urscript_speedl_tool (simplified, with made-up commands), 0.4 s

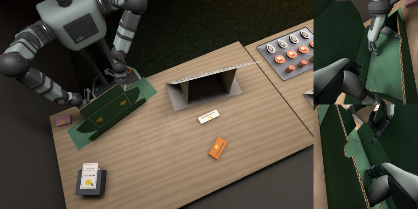R -361 939 307, 4 100 -2, 94 -4 -35, 81, tips 13 -12 102, 18 89 104, 3 89 106, -10 90 103. L -250 881 385, 0 100 1, 7 -1 100, 61, tips 12 10 103, 13 -89 104, 5 -37 62, -9 -34 56. Base. Camera 1732, -6 93 36, 100 6 0

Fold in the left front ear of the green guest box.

right: speedl(in_tool([0.000, 0.000, 0.000, 0.00, 0.00, 0.00]), a=5)
right: rq_move(22)
right: set_thumb([-0.003, -0.001, -0.002])
right: set_index([0.000, 0.000, 0.000])
right: set_middle([0.000, -0.001, -0.003])
right: set_ring([0.000, 0.000, 0.000])
left: speedl(in_tool([0.054, -0.033, 0.001, 0.01, 0.01, 0.07]), a=5)
left: rq_move(68)
left: set_thumb([0.003, -0.003, 0.002])
left: set_index([0.000, 0.000, 0.000])
left: set_middle([0.000, 0.000, 0.000])
left: set_ring([0.000, 0.000, 0.000])
set_base([0.000, 0.000, 0.000])
